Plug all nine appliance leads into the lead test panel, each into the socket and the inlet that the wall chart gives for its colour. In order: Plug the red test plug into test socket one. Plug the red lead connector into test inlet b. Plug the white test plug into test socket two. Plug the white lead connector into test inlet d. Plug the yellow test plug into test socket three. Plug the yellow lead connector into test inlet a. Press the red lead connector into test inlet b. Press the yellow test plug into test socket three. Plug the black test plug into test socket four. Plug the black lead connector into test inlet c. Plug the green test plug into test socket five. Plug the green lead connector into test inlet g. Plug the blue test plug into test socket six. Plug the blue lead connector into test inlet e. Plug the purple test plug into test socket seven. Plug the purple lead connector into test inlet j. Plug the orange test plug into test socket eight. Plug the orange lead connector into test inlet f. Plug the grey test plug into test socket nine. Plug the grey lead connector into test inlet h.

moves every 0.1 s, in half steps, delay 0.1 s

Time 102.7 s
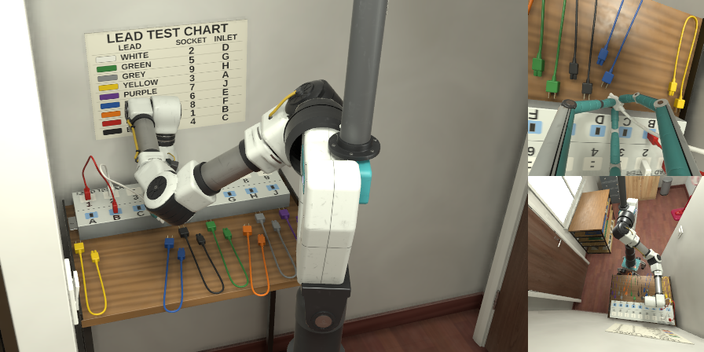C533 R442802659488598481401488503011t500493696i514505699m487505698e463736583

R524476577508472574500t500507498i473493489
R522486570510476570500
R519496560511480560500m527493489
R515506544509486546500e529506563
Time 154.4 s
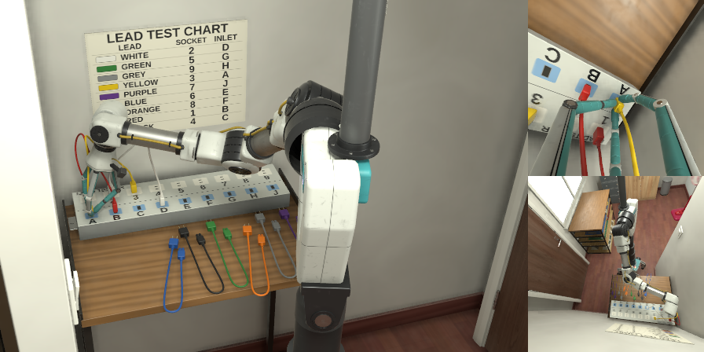C533 R396807662478597494407477471010t500495696i513505699m486506699e500739636

Rt500484504i505506501m496505501
Rt500486502i505506500m496505500
Rt500491501m497504500
Ri501500500m498502500
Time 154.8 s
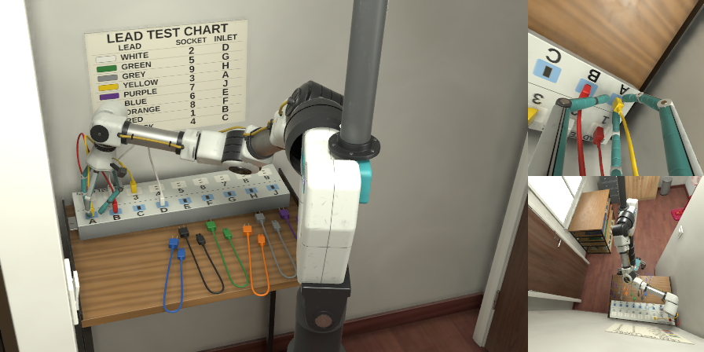C533 R396806662478597494407477471030t500478699i518511699m482511699e500739636

Rt500499500i498499500m501500500
R504494498t500510497i488493496m512493496
R506490500t500519494i478487491m523486491
R508480500t500522493i475485489m527484489
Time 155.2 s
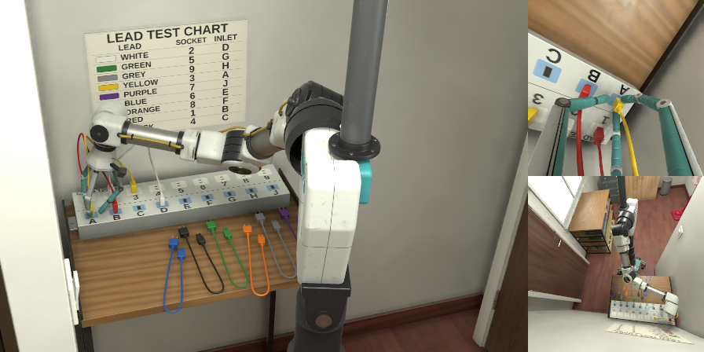C533 R396806662478597494407477471021t500483698i514508698m484509698e500739636

R514468498t500510497i483491494m519489493
R524452493t500500501i489496497m513494496
R534436485t500491504i499502501m503500500
R551424459t500489505i501504502m502503501
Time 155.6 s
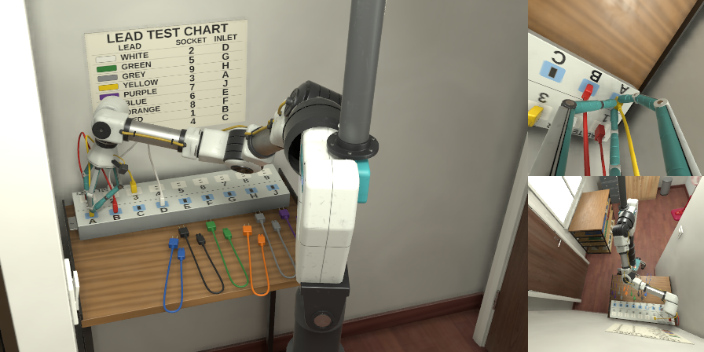C533 R398803662478597494407477471010t500494695i511504697m486505698e501739637

R560428433502494502500t500488503i510507503m492507502
R558442427512476506500m491506502e572518512
R550462433524454511500m492505501e578512514
R543476443534438515500m498501500
